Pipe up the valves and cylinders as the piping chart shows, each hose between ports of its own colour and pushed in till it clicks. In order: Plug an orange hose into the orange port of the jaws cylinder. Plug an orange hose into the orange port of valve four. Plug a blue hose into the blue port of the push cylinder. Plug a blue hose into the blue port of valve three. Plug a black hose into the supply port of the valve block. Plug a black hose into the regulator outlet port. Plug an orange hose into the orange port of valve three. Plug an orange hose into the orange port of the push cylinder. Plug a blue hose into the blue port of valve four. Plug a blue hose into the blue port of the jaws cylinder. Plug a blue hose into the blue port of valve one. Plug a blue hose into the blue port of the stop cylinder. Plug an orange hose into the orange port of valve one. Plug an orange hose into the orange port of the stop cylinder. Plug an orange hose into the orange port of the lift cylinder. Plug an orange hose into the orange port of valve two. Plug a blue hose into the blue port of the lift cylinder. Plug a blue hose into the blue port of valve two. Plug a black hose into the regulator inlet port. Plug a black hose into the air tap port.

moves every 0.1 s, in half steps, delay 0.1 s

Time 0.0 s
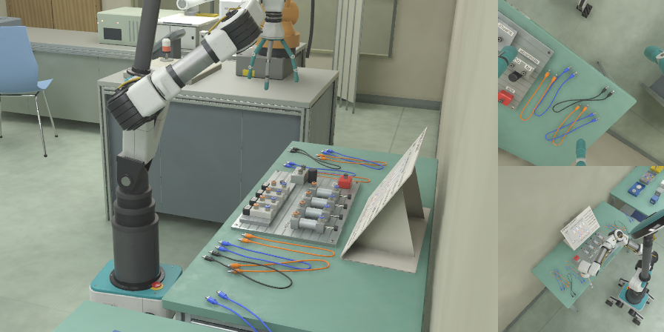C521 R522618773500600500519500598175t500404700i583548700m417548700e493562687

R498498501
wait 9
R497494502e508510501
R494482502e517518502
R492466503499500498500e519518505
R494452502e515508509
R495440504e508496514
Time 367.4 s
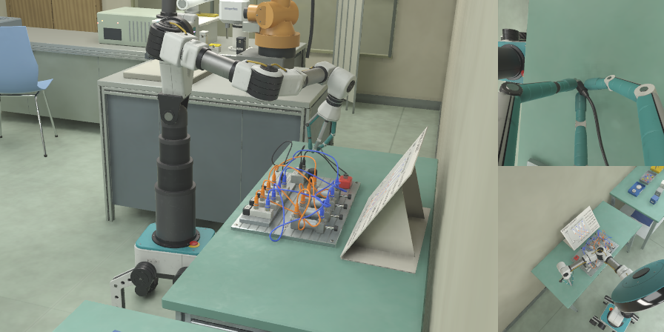C521 R565684788473594522573534441011t500487699i510506699m491505699e514605714

R507420492502492496500i492497498e503458488
R504416489504482492500t500503499e500456484
R505420483506472488500
R506430475509466485500
R508440468508462484500
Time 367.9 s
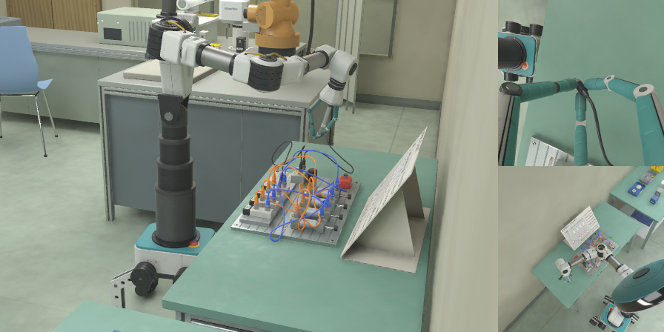C521 R567667784477595521583531453010t500488699i510506699m491505699e513596710

R510446461509460483500i492497497m508498497
R514450456506460482500
R513454452506460482500
R513460449506460482500
R513462449506460482500
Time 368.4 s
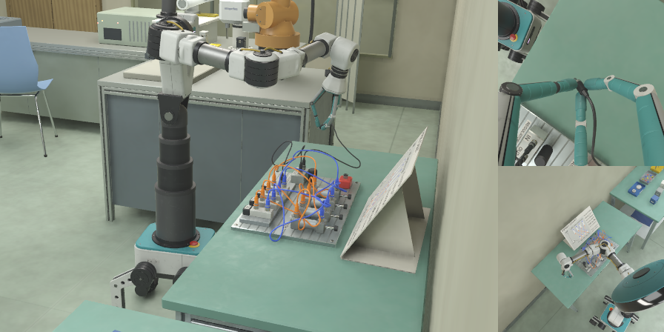C521 R571657774484596521597520483010t500488699i510506699m491505699e509592703

R515464448505460483500
R514466446505460483500
R515468445504460482500
R514470443504460482500
R513474442502460483500e479484473
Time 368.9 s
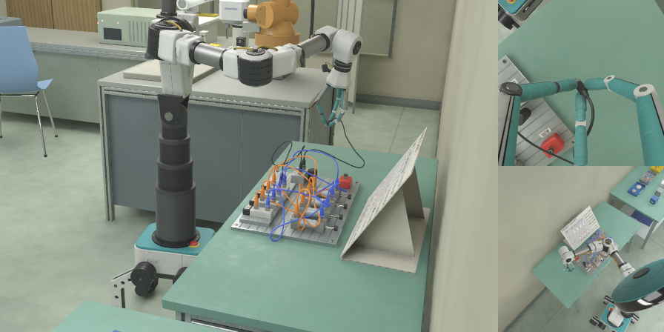C521 R575650761490597521599507515010t500488699i510506699m491505699e505590696

R513478439501460482500
R513482439501460482500t500502500
R512486437501460482500t500504499i494496498m507496498
R510490439499460483500
R512494437499460483500i493496498
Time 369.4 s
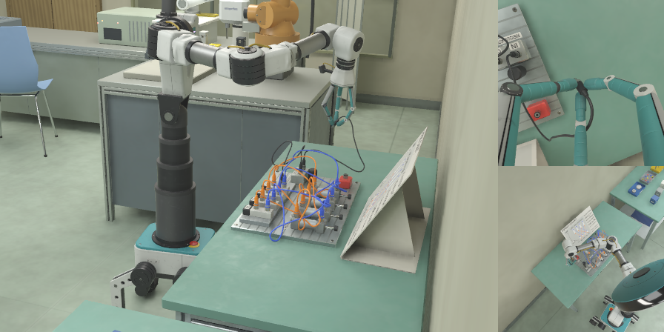C521 R578646747497598521589493545010t500488699i510505699m491505700e499588690

R512498437499460483500
R510502436499460483500t500505499
R509508437498458481500
R509512437496460482500
R509518440496460482500
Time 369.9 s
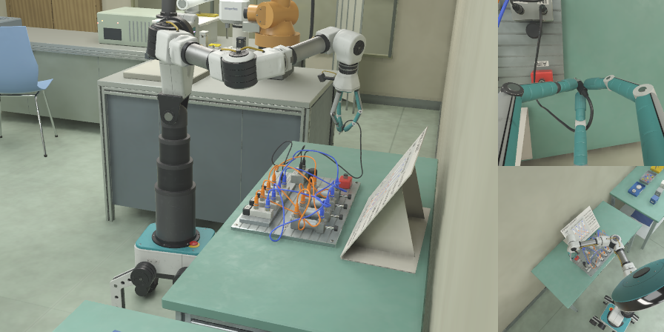C521 R582648732504598520569483570010t500488699i510505700m491504700e493590685

R508524443496460482500i492496497m508496497
R507534451495460481500
R506548459495462481500e476516483
R506574469496474488500
R505596478498486494500
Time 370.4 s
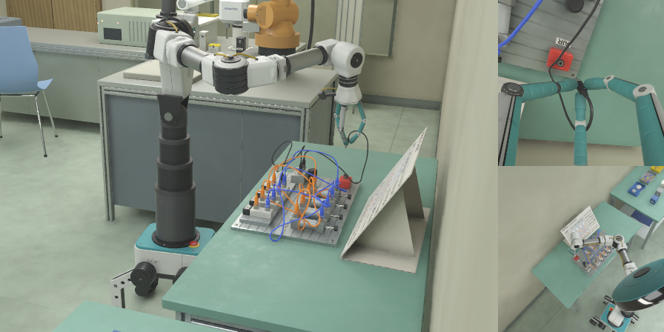C521 R584657721511597520544477587010t500488699i510505699m491504700e488593681

R503594488
R502572493
R502538499
R498516501
hold
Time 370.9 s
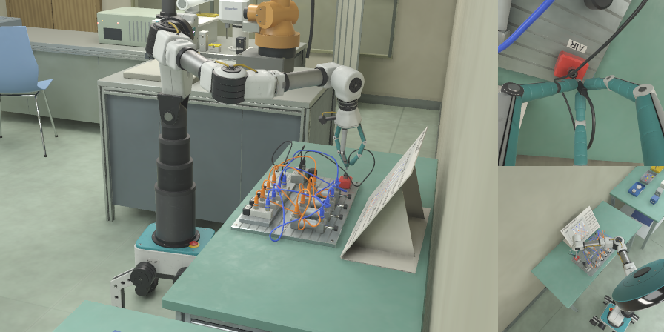C521 R585672719511597520541477588010t500488699i510505699m491504700e487600682

R497498502
hold
R498496501500504500500
R498496497500514500500
R495496494500528500500
